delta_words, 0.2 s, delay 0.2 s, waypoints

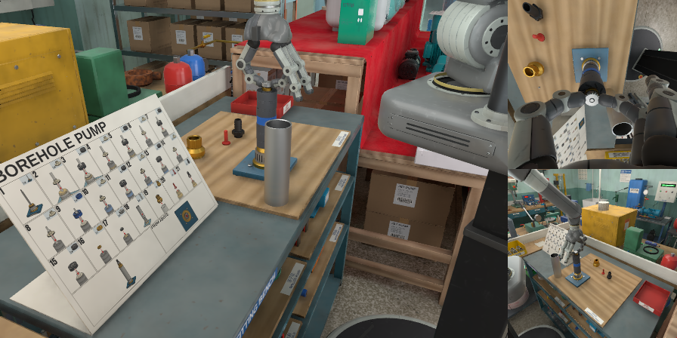R 34 297 1014, 2 100 -1, 89 -2 -46, 19, tips 0 -23 157, 30 100 175, 0 19 158, -30 95 176. Base. Camera 546, 0 47 88, 100 0 0

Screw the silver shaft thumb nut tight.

R left 1 near 2 cw 4 open 5t500497500i500500500m500503500r500500500 B501500500
